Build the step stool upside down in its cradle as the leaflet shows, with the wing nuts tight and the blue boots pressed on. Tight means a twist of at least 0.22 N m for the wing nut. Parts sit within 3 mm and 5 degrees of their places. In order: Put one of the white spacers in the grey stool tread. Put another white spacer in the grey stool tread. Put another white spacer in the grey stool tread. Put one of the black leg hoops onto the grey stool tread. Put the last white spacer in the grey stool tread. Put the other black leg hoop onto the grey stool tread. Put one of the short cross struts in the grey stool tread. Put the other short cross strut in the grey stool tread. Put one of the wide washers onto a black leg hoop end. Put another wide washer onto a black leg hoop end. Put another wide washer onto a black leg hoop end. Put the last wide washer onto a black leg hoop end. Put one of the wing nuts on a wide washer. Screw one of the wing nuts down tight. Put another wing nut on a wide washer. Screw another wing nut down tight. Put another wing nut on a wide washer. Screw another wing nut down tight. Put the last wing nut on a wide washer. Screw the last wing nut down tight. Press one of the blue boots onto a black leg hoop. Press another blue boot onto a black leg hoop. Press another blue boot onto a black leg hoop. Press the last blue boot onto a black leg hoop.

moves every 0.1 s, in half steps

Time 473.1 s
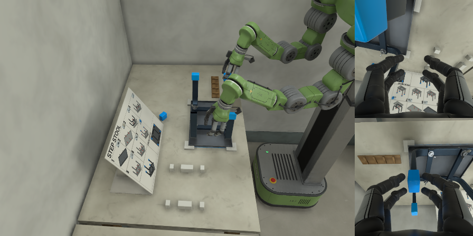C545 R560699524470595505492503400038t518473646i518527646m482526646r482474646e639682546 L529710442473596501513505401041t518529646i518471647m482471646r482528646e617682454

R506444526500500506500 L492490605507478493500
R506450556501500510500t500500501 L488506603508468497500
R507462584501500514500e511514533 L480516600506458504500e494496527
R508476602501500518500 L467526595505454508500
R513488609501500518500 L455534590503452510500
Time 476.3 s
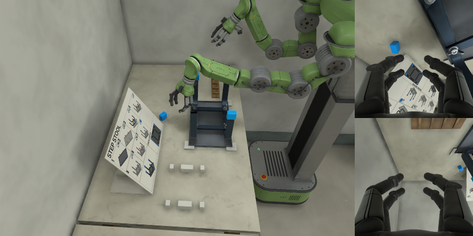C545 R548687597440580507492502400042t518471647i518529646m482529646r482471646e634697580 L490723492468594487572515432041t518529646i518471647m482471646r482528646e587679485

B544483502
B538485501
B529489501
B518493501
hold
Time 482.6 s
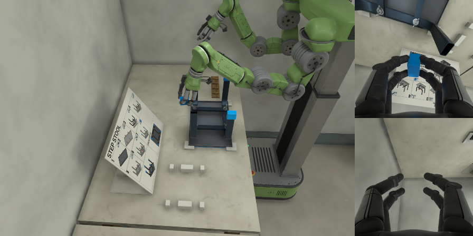C545 R531687604440580506492502400042t518471647i518529646m482529646r482471646e616697588 L502693469469595500512504401018t518518645i518484645m482483645r482517645e587675476

L556466427492538497500e523486466
L547486438494532498500e522498470
L536496451496522500500e516504479
L522502470496512498500e509504487
L511502487498506498500e502502494
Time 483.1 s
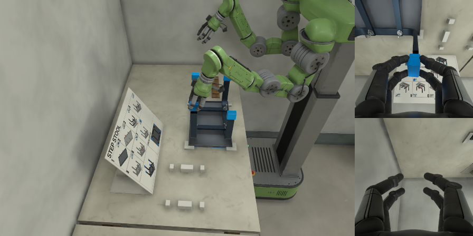C545 R531687604440580507492503400042t518471647i518529646m482529646r482471646e616698588 L512690456470595502491499400018t518518645i518484645m482483645r482517645e592674470

L504500498
hold
hold
hold
L504502500504500500500
L502506498506500500500
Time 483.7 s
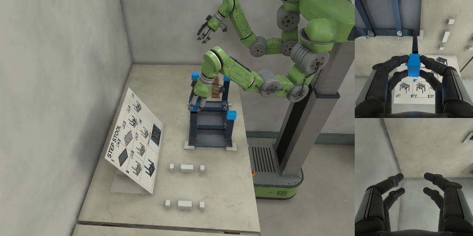C545 R531687604440580507492502400042t518471647i518529646m482529646r482471646e616698588 L512691456470595503490500400018t518518645i518484645m482483645r482517645e593674469

L500508496508498499500
L500510496510498501500
L500510498
L502510498504500500500
L504510500
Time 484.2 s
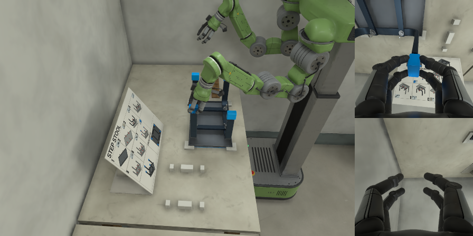C545 R531687604440580507492503400042t518471647i518529646m482529646r482471646e616698588 L511693455470595509491506401018t518518645i518484645m482483645r482517645e593675468

L504510502
L502510504
L502510502
L502514502
L502512500
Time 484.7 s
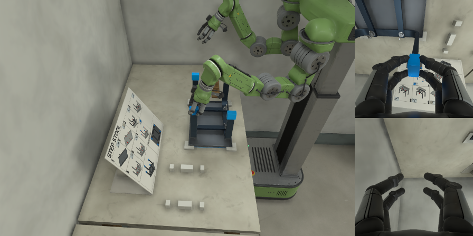C545 R531687604440580507492502400042t518471647i518529646m482529646r482471646e616698588 L512696456470595509491507401018t518518645i518484645m482483645r482517645e593677468

L502512502
L502510502t500474487i500534482m500533483r500464479
L502510502
L502510502
L500510502
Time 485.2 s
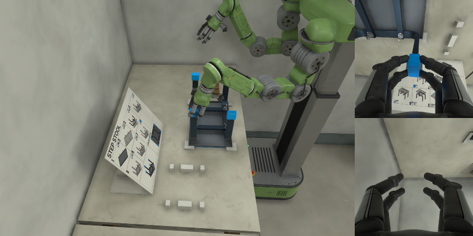C545 R531687604440580507492503400042t518471647i518529646m482529646r482471646e616698588 L512700456471595509491507401018t518518645i518483645m482483645r482517645e594680468

L500510502
L500508502
L500508500
L500506500
L500508500
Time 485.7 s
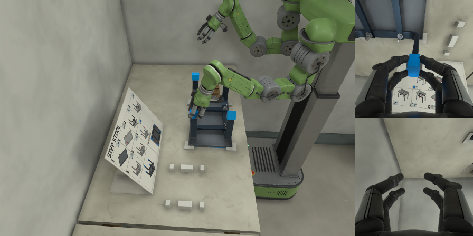C545 R531687604440580507492502400042t518471647i518529646m482529646r482471646e616698588 L512701456470595509491506401018t518517645i518483645m482483645r482517645e594681468

L500510500
L500512500
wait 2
L500510500t500486495i500519493m500518493r500480492
L500508500t501500500i500501500m500501500r500499500
Lt500501500i500499500m500499500r500501500
L498508500t500501500i500499500m500499500r500501500
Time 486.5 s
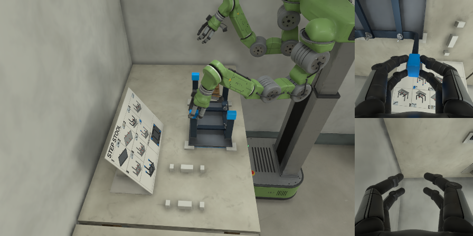C545 R531687604440580507492502400042t518471647i518529646m482529646r482471646e616698588 L512702456470595509491507401021t519519646i518481646m482481645r482519646e594681468

Lt500502500i500499500m500499500r500501500
L502496500t500502500i500498500m500498500r500502500
L504480500t500509500i500491500m500492500r500509500
L504462500t500507501m500492501
L503450492t500505501i500493501r500506501
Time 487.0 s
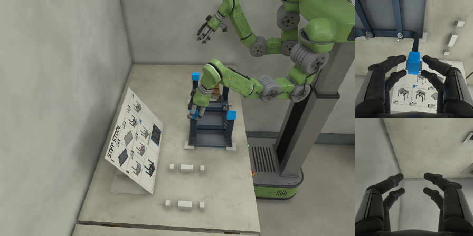C545 R531687604440580507492503400042t518471647i518529646m482529646r482471646e616698588 L511699456470595509491507401036t519527646i518474646m482475646r482526646e593679468

L500448476t500502501m500497501r500503501
L496458448
L494472422m500499500
L493492406
L494508400
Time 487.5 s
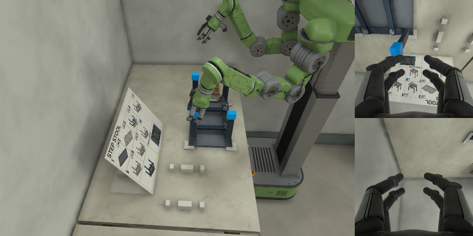C545 R531687604440580507492502400042t518471647i518529646m482529646r482471646e616698588 L510691440471595509491507401041t519529647i518471647m482471647r482529647e589670460

L496524398
L498532402
L500528422
L498520446
L500512470
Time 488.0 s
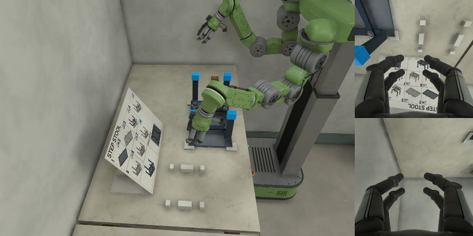C545 R531687604440580507492503400042t518471647i518529646m482529646r482471646e616698588 L508697418471595510491508401041t519529647i518471647m482471647r482529647e585671447

L501504488
L502498498
hold
hold
hold
hold
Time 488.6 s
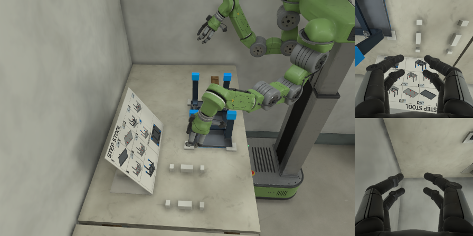C545 R531687604440580507492503400042t518471647i518529646m482529646r482471646e616698588 L508698416470595509491507401041t519529647i518471647m482471647r482529647e585672446

hold
L502498504
hold
hold
hold
hold
